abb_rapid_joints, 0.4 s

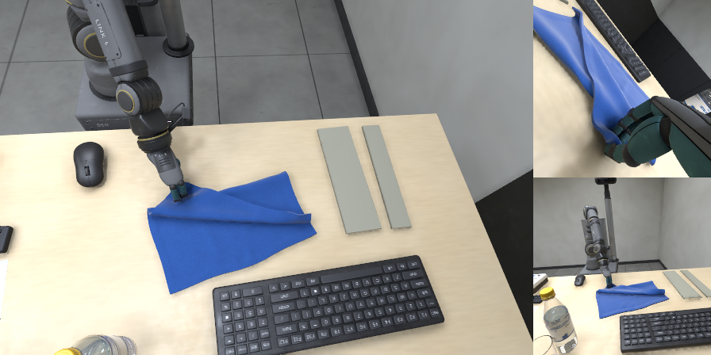R joints 73 -7 99 137 -32 2 44, 409 165 865, 7 2 -100, 96 27 7, 11, tips 13 26 105, 18 51 105, 3 49 106. Torso joints 470. Camera 722 272 1537, -43 12 -89, 12 99 7
MoveAbsJ [73.4,-6.8,98.6,137.0,-31.8,2.2,43.6], vmax, fine, tool0;
g_MoveTo 11.3;
Set_thumb [13.3,26.1,104.5];
Set_index [17.7,51.3,105.0];
Set_middle [3.2,48.5,105.7];
Set_torso [469.6];

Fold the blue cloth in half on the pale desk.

MoveAbsJ [82.6,-7.0,107.4,136.0,-31.1,2.1,42.6], vmax, fine, tool0;
g_MoveTo 0.0;
Set_thumb [12.5,34.6,103.7];
Set_index [17.7,45.0,105.1];
Set_middle [3.2,39.5,104.8];
